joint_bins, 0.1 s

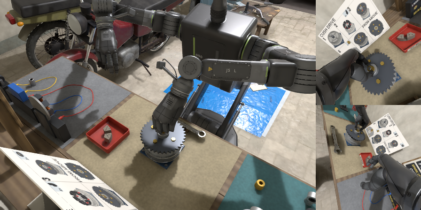R joints 120 65 -77 111 104 -77 5, 475 -232 193, 0 0 -100, 71 70 0, 59, tips 15 10 124, 24 83 125, 6 84 125, -10 40 66, -21 39 59. L joints 129 30 -104 101 77 -70 70, 577 77 124, 0 0 -100, -100 9 0, 6, tips 16 -31 124, 16 -60 125, 6 -44 68, -10 -42 60, -22 -41 55. Torso joints 148. Base. Camera 976 347 713, -57 -42 -70, -59 81 0

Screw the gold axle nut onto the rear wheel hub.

127 128 127 128 127 129 128 155 128 128 128 128 128 128 128 128 128 128 128 128 128 128 128 122 133 132 125 137 138 96 0 128 127 128 128 129 128 128 128 128 128 128 128 128 128 128 130 128 128 128
